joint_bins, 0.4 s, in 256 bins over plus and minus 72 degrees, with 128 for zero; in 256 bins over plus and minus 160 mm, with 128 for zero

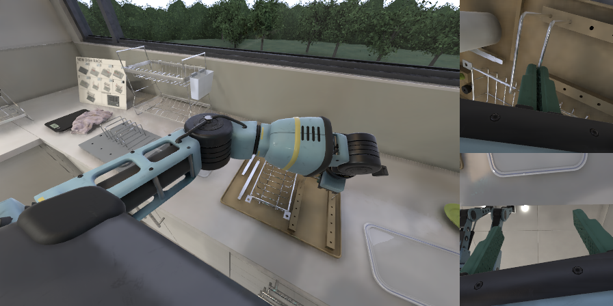R joints 125 79 -74 123 108 -111 36, 354 -381 1107, 0 0 -100, 20 -98 0, 90. L joints 109 -6 -92 68 63 -81 -15, 585 -97 941, 42 -1 -91, -91 1 -42, 3. Torso joints 435. Base. Head 26 43. Camera 173 37 1351, 65 33 -68, 45 -90 0

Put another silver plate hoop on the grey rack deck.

128 128 128 128 128 128 128 207 132 128 132 128 131 124 126 0 128 128 128 128 128 128
